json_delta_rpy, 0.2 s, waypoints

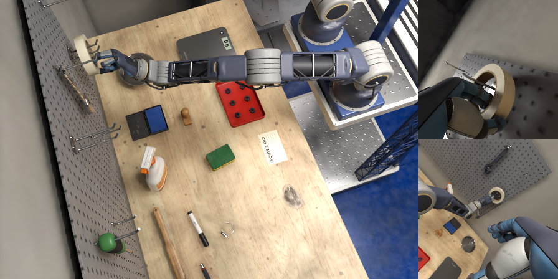R 450 -105 686, 0 0 -100, 100 0 0, 81, tips 13 -10 103, 18 89 104, 3 90 105, -11 90 102. L 981 -85 458, 100 5 1, -1 26 -96, 14, tips 13 -24 105, 20 -51 105, 5 -51 105, -8 -34 52. Camera 850 623 1503, -10 -35 -93, -95 32 -2

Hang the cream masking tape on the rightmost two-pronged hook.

{"right": {"position": {"x": -0.2, "y": 0.0, "z": 0.1}, "rotation": {"roll": -0.1, "pitch": 0.0, "yaw": 0.0}}, "left": {"position": {"x": 4.8, "y": -0.5, "z": -7.2}, "grip": 0.00, "thumb": {"thumb_x": 1.0, "thumb_y": -4.3, "thumb_z": -0.7}, "index": {"index_x": 0.3, "index_y": 1.1, "index_z": -1.0}, "middle": {"middle_x": -0.1, "middle_y": 1.2, "middle_z": -0.5}, "ring": {"ring_x": 0.0, "ring_y": -0.4, "ring_z": -0.1}}}
